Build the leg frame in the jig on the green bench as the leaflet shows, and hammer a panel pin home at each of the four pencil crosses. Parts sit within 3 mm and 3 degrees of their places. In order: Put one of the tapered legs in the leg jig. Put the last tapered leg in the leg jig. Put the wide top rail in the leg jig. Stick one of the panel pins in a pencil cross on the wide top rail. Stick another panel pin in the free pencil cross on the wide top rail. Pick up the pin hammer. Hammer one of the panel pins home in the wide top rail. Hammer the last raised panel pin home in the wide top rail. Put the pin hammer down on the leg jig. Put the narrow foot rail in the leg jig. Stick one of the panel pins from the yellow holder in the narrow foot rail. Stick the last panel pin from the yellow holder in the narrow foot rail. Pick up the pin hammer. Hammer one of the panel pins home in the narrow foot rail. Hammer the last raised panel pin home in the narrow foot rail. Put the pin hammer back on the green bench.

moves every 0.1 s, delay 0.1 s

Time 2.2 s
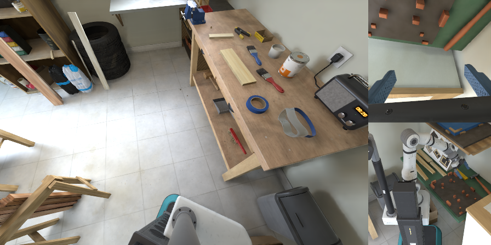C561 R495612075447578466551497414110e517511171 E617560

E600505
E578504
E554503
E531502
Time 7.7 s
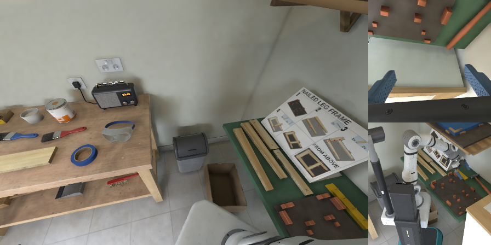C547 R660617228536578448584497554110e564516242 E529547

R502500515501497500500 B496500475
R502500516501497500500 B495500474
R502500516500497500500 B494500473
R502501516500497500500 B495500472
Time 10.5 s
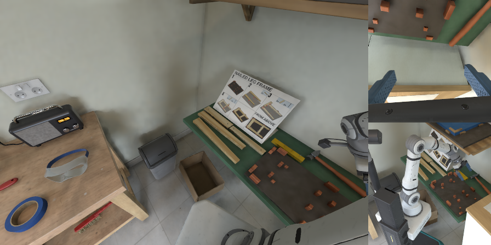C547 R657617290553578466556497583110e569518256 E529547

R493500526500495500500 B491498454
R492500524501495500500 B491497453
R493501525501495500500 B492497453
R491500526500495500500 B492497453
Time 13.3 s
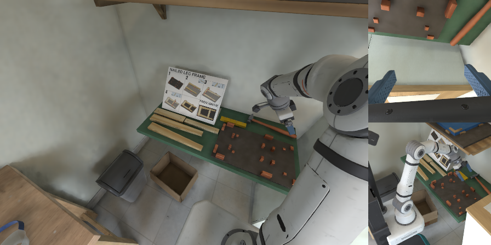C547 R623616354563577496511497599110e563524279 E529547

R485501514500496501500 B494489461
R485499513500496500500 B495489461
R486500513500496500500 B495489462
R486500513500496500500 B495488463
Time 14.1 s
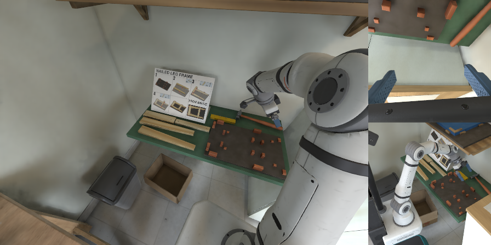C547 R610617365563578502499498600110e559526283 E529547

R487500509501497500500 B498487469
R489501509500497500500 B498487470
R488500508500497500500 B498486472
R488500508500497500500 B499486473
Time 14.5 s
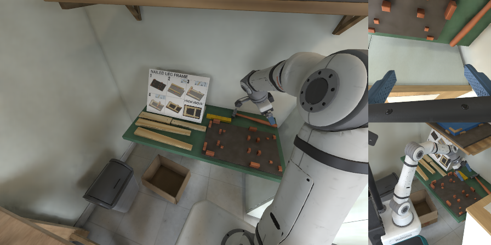C547 R606617368563578505496497600110e558526284 E529547

R489500507500497500500 B499486475
R489500506 B499485476
R489500506500498500500 B500485478
R490499505500498500500 B501485479
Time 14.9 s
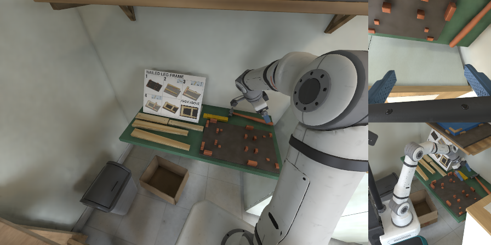C547 R601617371563578507492497600110e556526285 E529547

R492500506500498501500 B501485481
R492500505500498501500 B501484483
R491499503500498500500 B501484484
R493500503500498500500 B502484485
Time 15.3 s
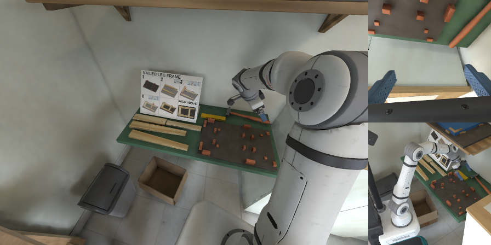C547 R598617373562578509489497599110e555527285 E529547

R494500502 B502484486
R496500502500499500500 B503484488
R495500501
R496500502500499500500
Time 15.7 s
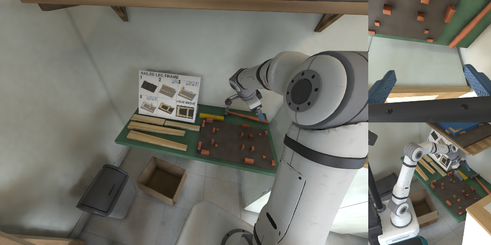C547 R595617375562578510487497599110e554527286 E529547

R495500502500498500500
R494499501
R495500500
hold
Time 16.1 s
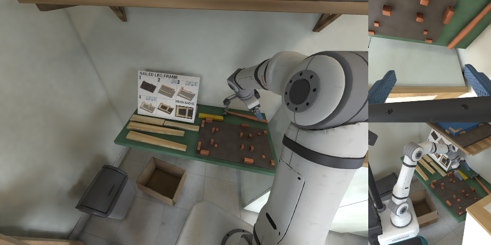C547 R593617375562578511486497599110e553527286 E529547

R499500500
hold
hold
hold
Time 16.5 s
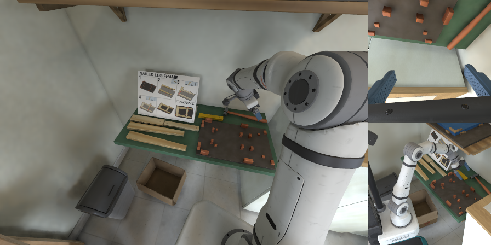C547 R593617375562578511486497599110e553527286 E529547

R489501498 B500500500
R476502495500500500460
R461503491502500502500
R454505493503500505500
R455507494506505509500
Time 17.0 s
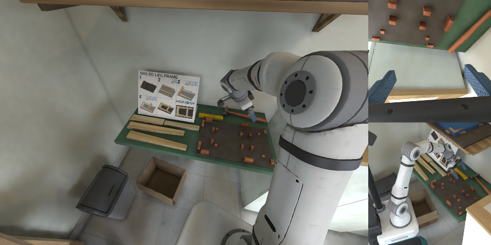C547 R584617374561578512486496599108e550526285 E529547

R459505493508510512500
R468505494509513513500
R474504496508514513500
R477503496508515512500
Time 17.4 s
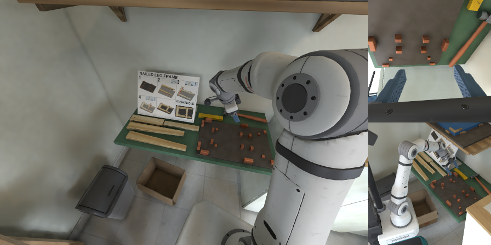C547 R567620371551585514498484599072e547525281 E529547

R479503497507515512500
R481503497506516512500
R481503497506516512500
R481502496506516511500
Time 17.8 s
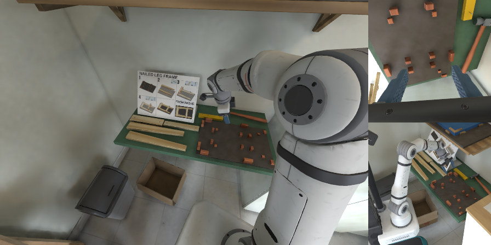C547 R558622370539591514523476594070e546524279 E529547

R480502496506516511500
R480502497505516511500
R480503497504517512500
R481503497503517512500
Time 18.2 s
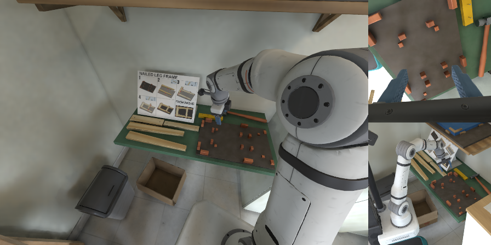C547 R550623368528595514547474584070e546523278 E529547

R482502497503517511500
R482502498503517511500
R481502497502517511500
R481502497502517511500
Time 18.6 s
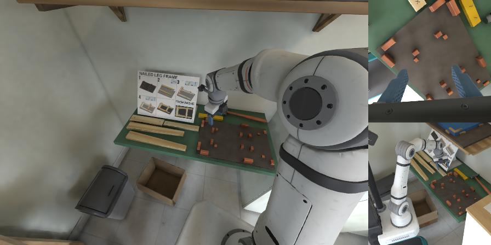C547 R542624367516598513570480568070e546523277 E529547

R481502497501517511500
R481502497501517511500
R481502496500517511500
R481502496500517510500
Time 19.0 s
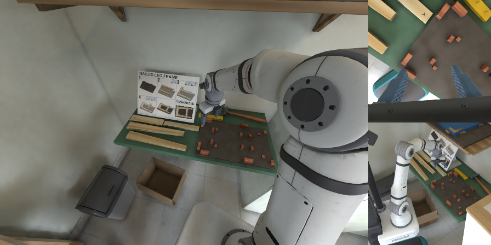C547 R533625366502599513589492546070e545523276 E529547

R481502496499518510500
R481502496499518511500
R481501496498518511500
R481501497498517510500
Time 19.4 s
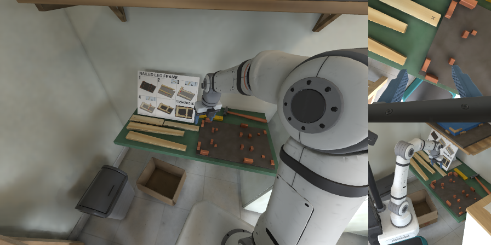C547 R525626364490599512597507522070e545522275 E529547

R481501497498517510500
R481502497497517510500
R481501496496518510500
R481501497496518510500
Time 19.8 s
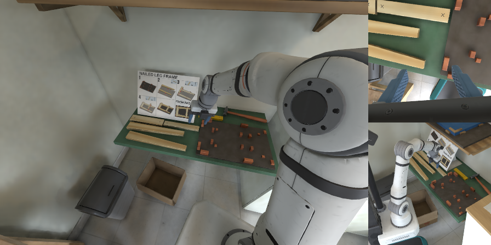C547 R516626363480597512598521497070e544522275 E529547

R481501498496517510500
R481501498495517510500
R481502498495517509500
R481502498494517509500
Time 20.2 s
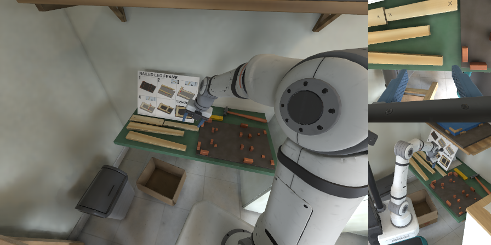C547 R508627362470595512590533471070e543523276 E529547

R481502498494517509500
R481502499494517510500
R481502499494517509500
R482501498493517509500
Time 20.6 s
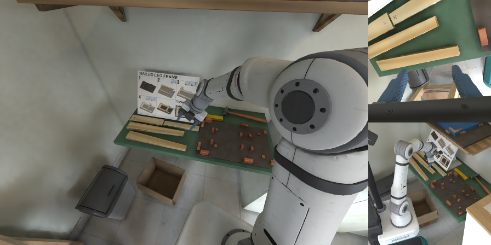C547 R500628361461591513575540447070e542523277 E529547

R482500499493517509500
R482500500492517509500
R482500500492517509500
R481500501492517509500
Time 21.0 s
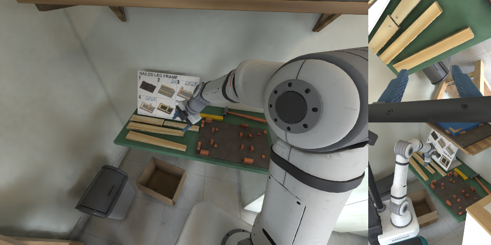C547 R494628361454588514557541429070e541524278 E529547

R481501501492516509500
R481501502491516508500
R482501503491516508500
R482501503491516509500
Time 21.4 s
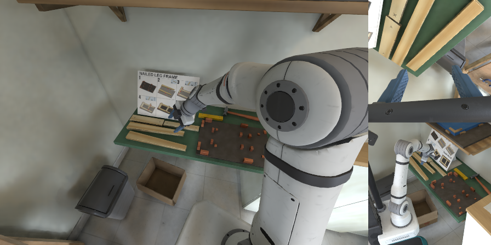C547 R486628362447584515534537414070e539525279 E529547

R482501502491516509500
R482501502491516508500
R482501503490516508500
R481501503490516509500
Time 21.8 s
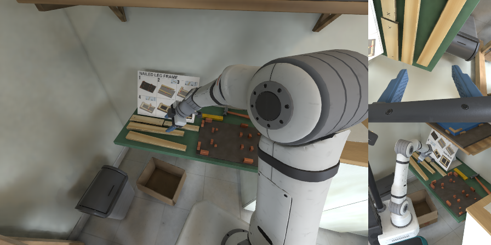C547 R477629363441579518506526404070e537526282 E529547

R478502503490515509500
R474502503489515509500
R470503505489514508500
R461504508491511508500
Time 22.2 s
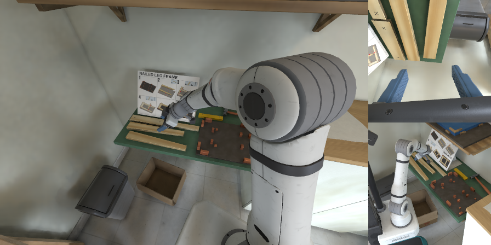C547 R468629365435574520482510402070e533528285 E529547

R454504510494507507500
R458504509496503505500
R469503507
R484501504
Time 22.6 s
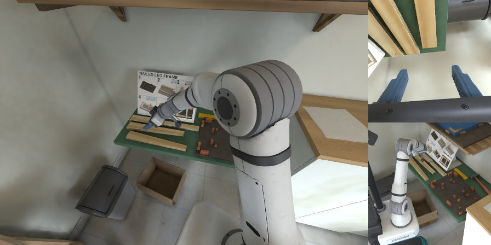C547 R453631368432570519473500404070e527533289 E529547

hold
hold
hold
hold
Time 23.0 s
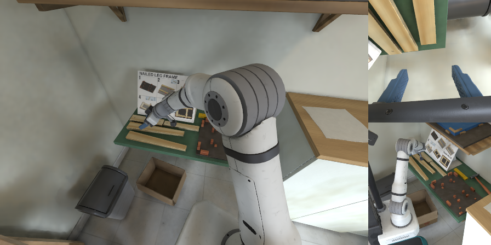C547 R448631369431570519473500404070e524534291 E529547

R502510500
R503522499
R504533500
R504536500
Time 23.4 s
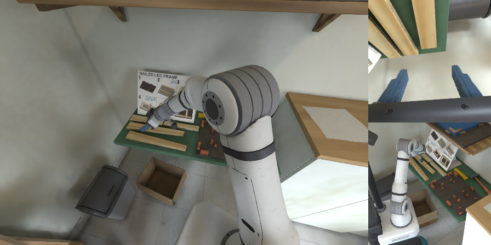C547 R449639369431570519473500404070e523537294 E529547

R505538500
R505538499
R505538499
R504537499
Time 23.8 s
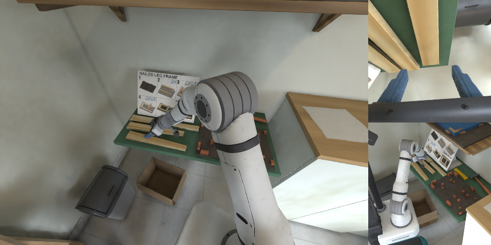C547 R451655369431570519473500404070e521543301 E529547

R503535500
R501531501
R501524501
R500517500
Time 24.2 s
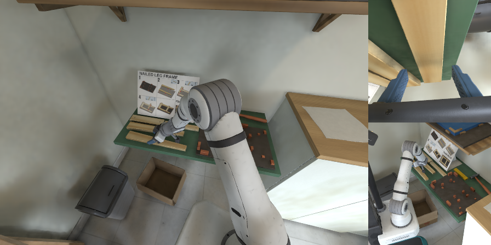C547 R452667369431570519473500404070e518549306 E529547

R500511500
R500507499
R500504499
hold
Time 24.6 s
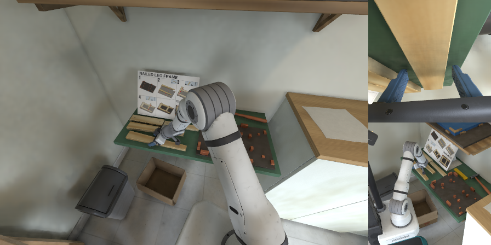C547 R452671369431570519473500404070e517553309 E529547

hold
R500500500500500500460
R500500500500500500460
R500500500500500500460
R500500500500500500460
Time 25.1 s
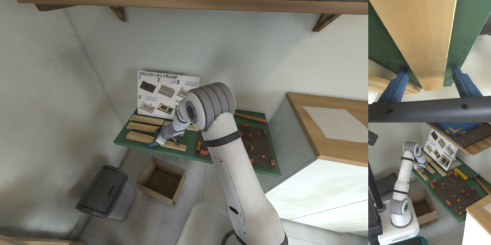C547 R452671369431570519473500404067e517553309 E529547

R500500500500500500460
R500500500500500500460
R500500500500500500490
R500500500500500500490
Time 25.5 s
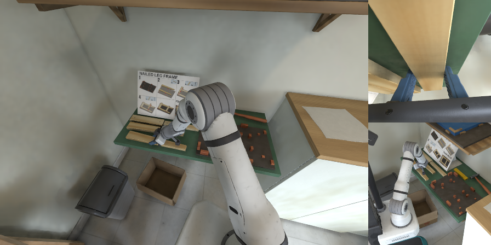C547 R452671369431570519473500404044e517553309 E529547

R500500500500500500490
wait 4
R500492499
R501484499
R504474499
R509468498
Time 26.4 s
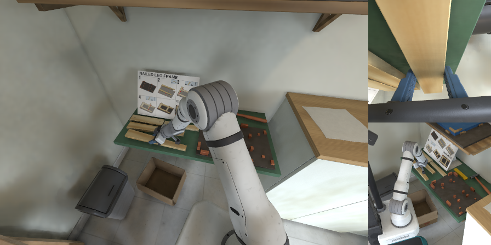C547 R452667369431570519473500404044e518551308 E529547

R522467495
R536471491
R547481490
R551490489
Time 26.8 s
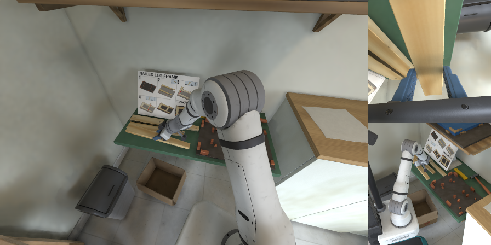C547 R463655366431570520473500404042e525542301 E529547

R552495490
R553496491
R553497491
R554498490500499499500
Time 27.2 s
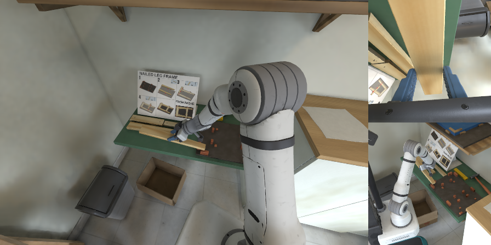C547 R487653362431570519473500404042e539535297 E529547

R554498490
R555498491
R554498491
R553498489
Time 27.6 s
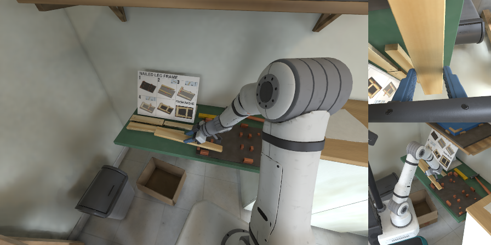C547 R509652357431570519474500403042e551532294 E529547

R553498489
R554498489500499500500
R553499491
R552500491
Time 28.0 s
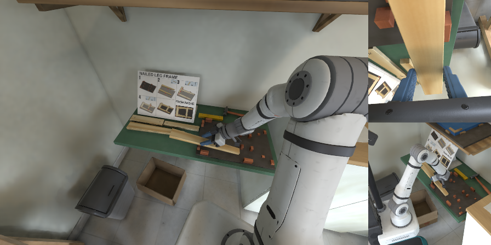C547 R528651353431570518474500403042e559531292 E529547

R552500491
R553499490
R553500488
R551502488
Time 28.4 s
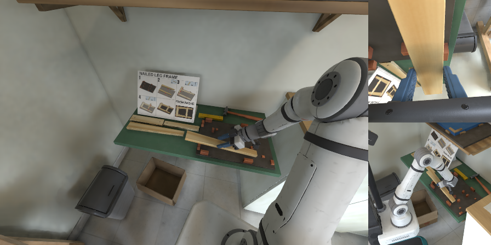C547 R549651349431570518475500403042e570531290 E529547

R542508490
R530515493
R516519496
R507518499
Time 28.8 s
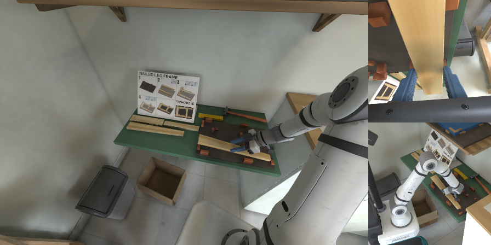C547 R564655345431570518475500403042e580534290 E529547

R502511500
R500504500
hold
hold
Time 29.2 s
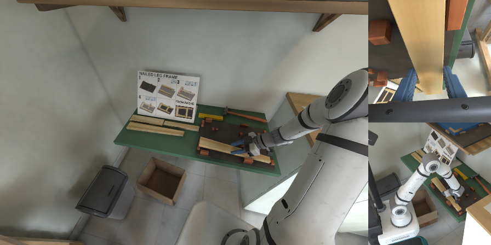C547 R565659345431570518475500403042e583537293 E529547

R501504500501500502500
R501509501501500503500
R501511501
R499510500
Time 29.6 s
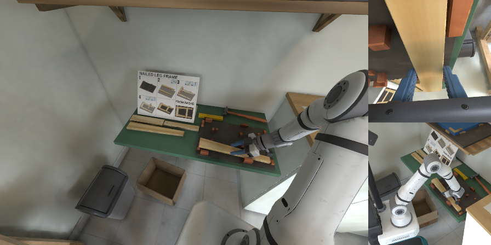C547 R565661346430568519474500403042e584538294 E529547

R497507498
R496508498500499500500
R496509498
R496512498
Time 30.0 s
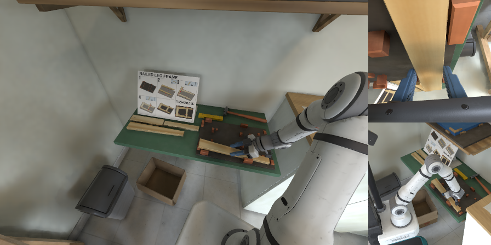C547 R565663346429567520474501403042e585540296 E529547

R496514498
R498509500
R500509500
R500510500
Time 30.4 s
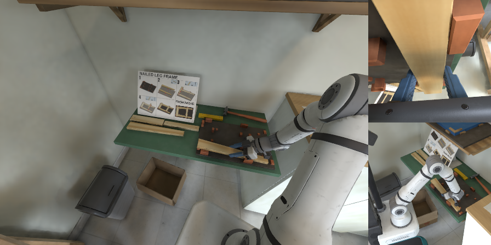C547 R564666345428567519475501403043e586542298 E529547

hold
hold
hold
R500501500
R500495500
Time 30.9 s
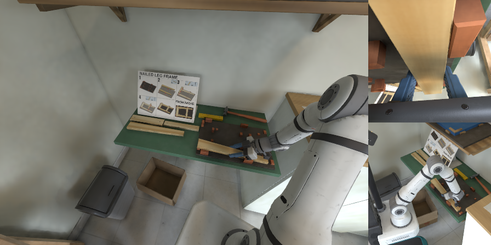C547 R565666345428566519475500403042e587543299 E529547

R500489501
R501483501
R503483502
R504486501
